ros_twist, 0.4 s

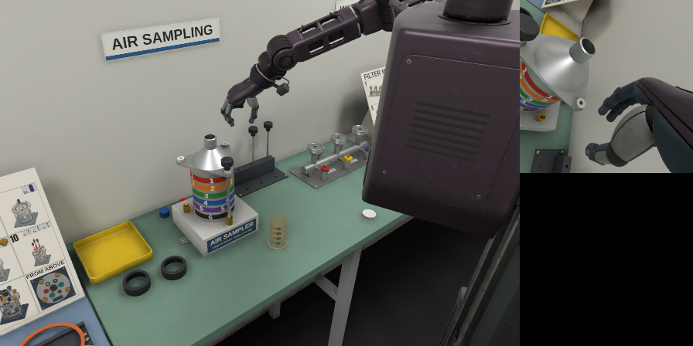R 511 -308 1059, 11 -19 -97, 82 57 -2, 37, tips 13 14 104, 20 63 105, 5 64 105, -8 34 55, -18 33 50. Base. Camera 47 478 1487, 39 -75 -54, -88 -47 1

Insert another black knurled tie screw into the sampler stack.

twist: {linear: {x: 0.070, y: -0.227, z: -0.077}, angular: {x: -0.23, y: -0.23, z: 0.50}}
gripper: {position: 0.037}
thumb: {thumb_x: 0.000, thumb_y: 0.000, thumb_z: 0.000}
index: {index_x: 0.000, index_y: 0.000, index_z: 0.000}
middle: {middle_x: 0.000, middle_y: 0.000, middle_z: 0.000}
ring: {ring_x: 0.000, ring_y: 0.000, ring_z: 0.000}
little: {little_x: 0.000, little_y: 0.000, little_z: 0.000}
cmd_vel: {linear: {x: 0.000, y: 0.000}, angular: {z: 0.000}}
